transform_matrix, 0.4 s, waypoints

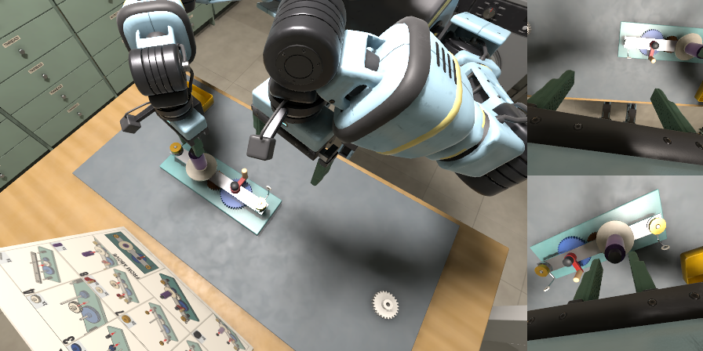R 584 -61 162, 0 0 -100, 0 -100 0, 38. L 520 158 294, 0 0 -100, 0 -100 0, 110. Base. Camera 713 291 676, -32 -32 -89, -70 72 0
right matrix: 1.000 -0.002 0.001 0.584 -0.002 -1.000 0.004 -0.061 0.001 -0.004 -1.000 0.162; gripper: 0.038
left matrix: 1.000 0.001 0.000 0.520 0.001 -1.000 0.001 0.158 0.000 -0.001 -1.000 0.294; gripper: 0.110
base: 0.000 0.000 0.000

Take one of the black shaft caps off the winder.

right matrix: 1.000 0.000 0.000 0.583 0.000 -1.000 0.000 -0.061 0.000 0.000 -1.000 0.143
left matrix: 1.000 0.001 0.001 0.520 0.001 -1.000 0.000 0.158 0.001 0.000 -1.000 0.294
base: 0.000 0.000 -0.001
